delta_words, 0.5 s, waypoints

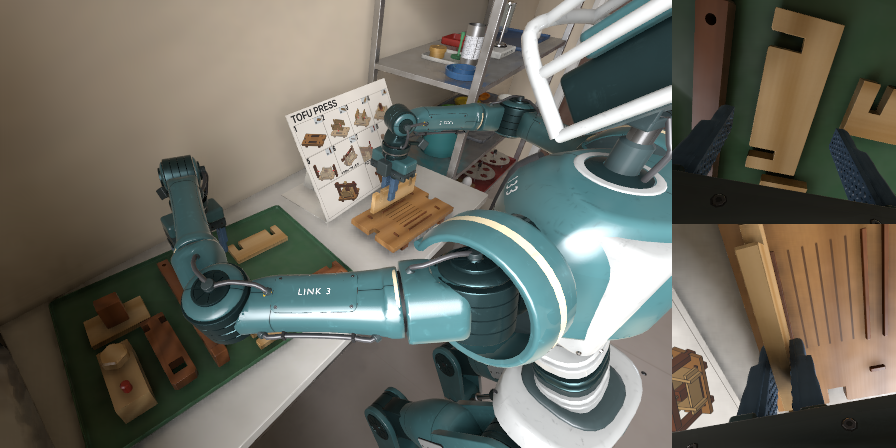R 159 546 776, 0 100 0, 67 0 -74, 11. L -272 562 548, 0 100 0, 77 0 64, 82. Base. Camera 1448, 2 64 76, 100 -3 0

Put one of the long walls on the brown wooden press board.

R left 2 down 8 away 1 tipright 1 close 11 L right 0 tipaway 0 B500500500
